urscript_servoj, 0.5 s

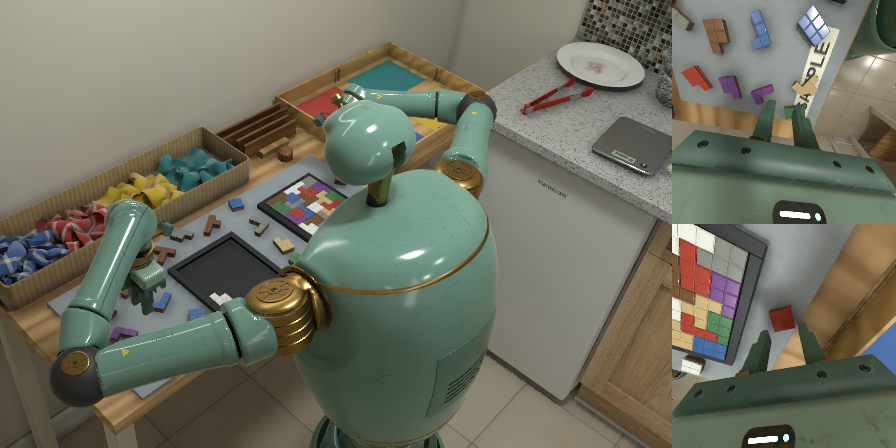R joints 104 70 -99 103 -122 97 -34, 492 -391 47, 0 0 -100, 62 -79 0, 39. L joints 86 69 -64 127 137 -127 12, 413 300 126, -1 0 -100, -100 1 1, 24. Torso joints 226. Base. Camera -439 812 1215, 46 -59 -67, -73 -67 9
servoj([1.8103, 1.2139, -1.7336, 1.7992, -2.1222, 1.7010, -0.5951]) # right
rq_move(165) # right
servoj([1.5087, 1.2000, -1.1227, 2.2231, 2.3886, -2.2173, 0.2083]) # left
rq_move(199) # left
set_torso([0.226])
set_base([0.000, 0.000, 0.0000])

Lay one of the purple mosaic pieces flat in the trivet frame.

servoj([1.3708, 1.1798, -1.0454, 2.1720, 2.2879, -2.1983, -0.2448]) # left
set_base([0.000, 0.000, -0.0003])
